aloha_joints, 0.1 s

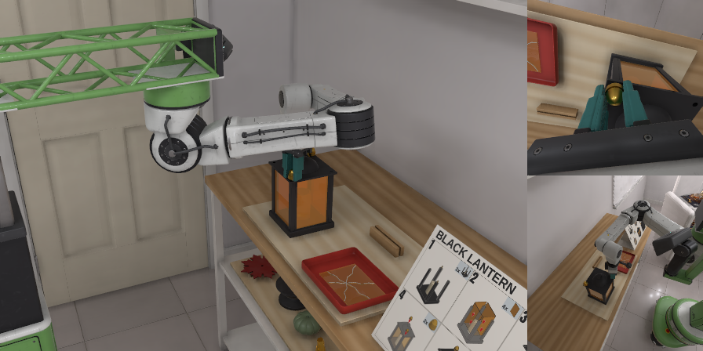R joints 35 97 -96 113 -86 82 -122, 699 142 214, 0 0 -100, -33 94 0, 24. Torso joints 439. Base. Camera -63 -1167 949, 41 80 -44, 89 -46 -1
[0.614, 1.693, -1.674, 1.972, -1.496, 1.430, -2.129, 0.26, 0.439, 0.000, 0.000, 0.000]

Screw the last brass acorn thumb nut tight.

[0.613, 1.707, -1.686, 1.971, -1.487, 1.413, -1.660, 0.00, 0.439, 0.000, 0.000, 0.000]
